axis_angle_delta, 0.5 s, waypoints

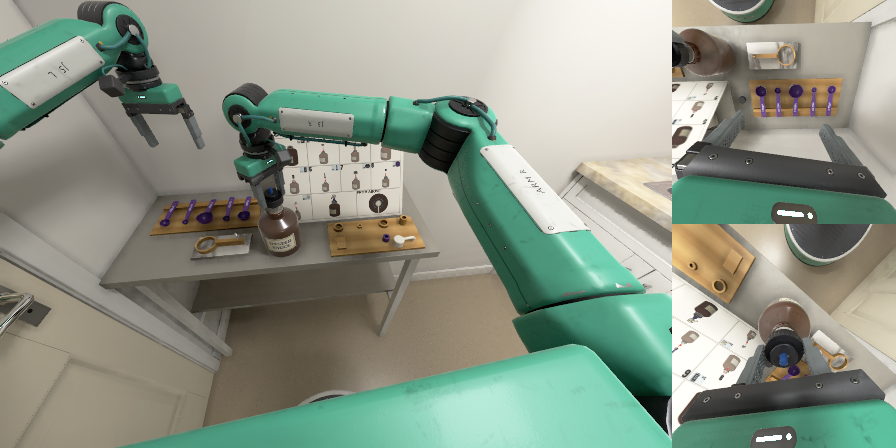R 602 67 188, 0 0 -100, -71 71 0, 53. L 720 278 293, 0 0 -100, 26 97 0, 110. Camera 136 -13 548, 68 -12 -72, -18 -98 0

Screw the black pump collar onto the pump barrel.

right position: 0.0 0.0 -1.3; gripper: 4.9
left position: 0.0 0.0 0.0
